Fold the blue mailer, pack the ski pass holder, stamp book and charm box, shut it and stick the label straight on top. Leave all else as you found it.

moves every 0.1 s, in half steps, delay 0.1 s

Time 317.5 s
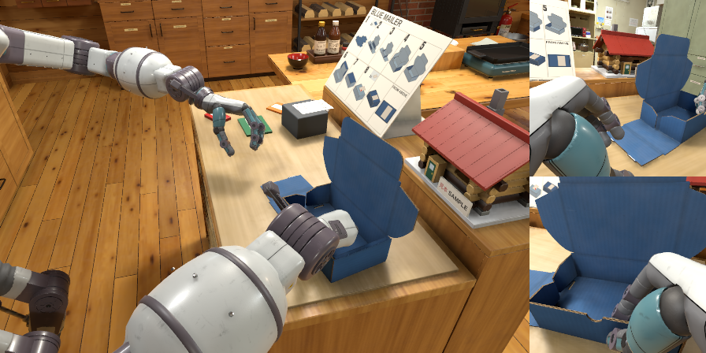C535 R524641391477584549591500542000t521548652i528565654m507566654e431600272 L483630471526572435404526491044t521474653i530410654m506410654e345598562

L504514522485468513500e481530491
L506510527484466509500e478530490
L505508532483466507500e476532489
L507504536483466505500e476530489
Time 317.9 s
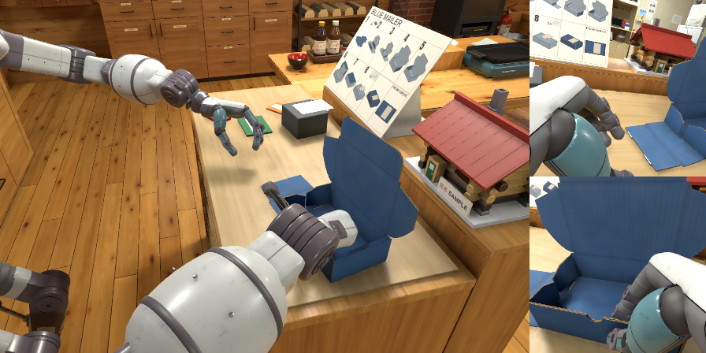C535 R524641391477584550591500542000t521548652i528565654m506566654e431600272 L484633476535567434407515466044t521474653i530410654m506410654e341604560

L506502540482464503500e476530489
L506498542481464499500e475528487
L505494544482464497500e475526487
L503492545482466495500e475526487
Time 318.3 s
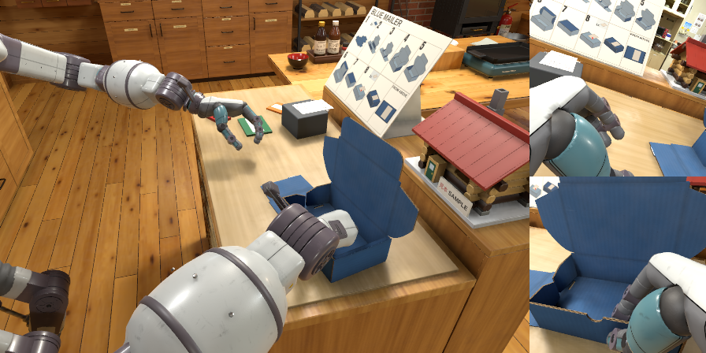C535 R524640391477584550591500542000t521548652i528565654m506566654e431600272 L486632486553557437421507440044t521474653i530410654m506410654e334611557

L501492544482466495500e476526489
L499490544483468493500e478524488
L499486544484470490500e478522488
L496484543484472490500e480520487
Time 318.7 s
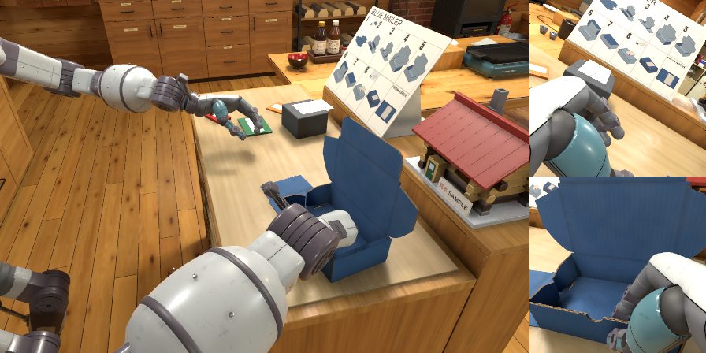C535 R524641391477584550591500542000t521548652i528565654m506566654e431600272 L487629496569547444437502423044t521474653i530410654m506410654e329615555

L495484539484474490500e480518489
L494486537486476489500e483516491
L494486535488480489500e483514491
L493486531489482491500e485512492
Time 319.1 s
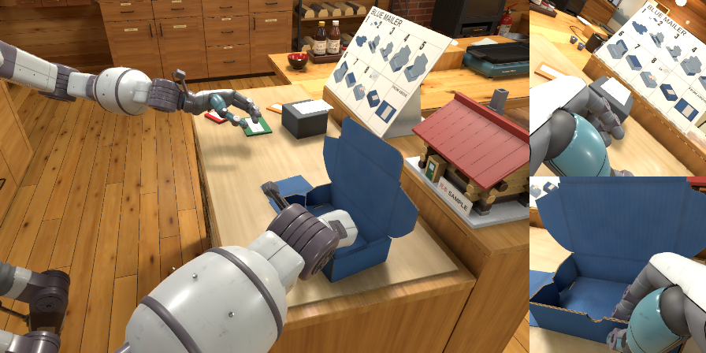C535 R524641391477584550591500542000t521548652i528565654m506566654e431600272 L486626503579537452449498414044t521474653i530410654m506410654e326617554

L493486525489484491500e488510493
L494490521491488492500e489510493
L495492518494490493500e492508494
L496494514496492495500e494506495
